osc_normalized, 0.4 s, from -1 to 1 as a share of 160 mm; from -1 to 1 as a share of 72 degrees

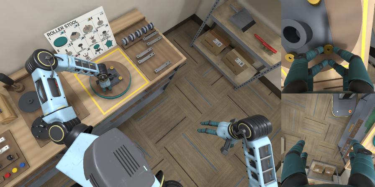R 376 -303 1188, 0 0 -100, 0 100 0, 112, tips 19 -66 131, 19 66 131, -19 66 131, -19 -66 131. L 405 336 848, 0 0 -100, -56 -83 0, 20, tips 19 18 130, 19 -18 131, -19 -6 127, -19 7 127. Base. Camera 118 -10 1861, 34 11 -93, 51 -86 9

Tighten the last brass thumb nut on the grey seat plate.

[0.000, 0.000, 0.000, 0.000, 0.000, 0.000, -1.00, 0.000, 0.000, 0.000, 0.000, 0.000, 0.000, 0.000, 0.000, 0.000, 0.000, 0.000, 0.000, 0.019, 0.014, -0.001, 0.001, -0.005, -0.203, 0.89, 0.000, 0.056, 0.019, 0.000, -0.096, 0.032, 0.000, -0.014, 0.006, 0.000, 0.015, 0.015, 0.000, 0.000, 0.000]
